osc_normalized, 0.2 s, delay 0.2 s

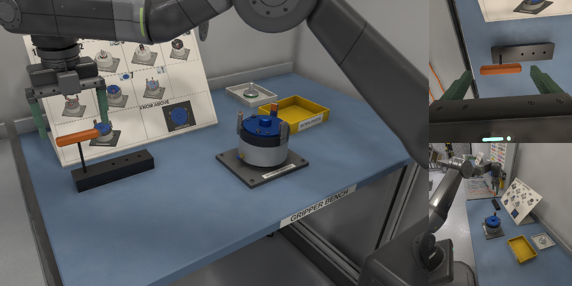R 608 475 143, 0 0 -100, -1 -100 0, 104. Base. Camera -38 579 459, 72 -48 -51, -55 -84 1

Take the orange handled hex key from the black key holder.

[-0.001, 0.001, -0.113, -0.001, 0.001, -0.007, -0.89, 0.000, 0.000, 0.000]
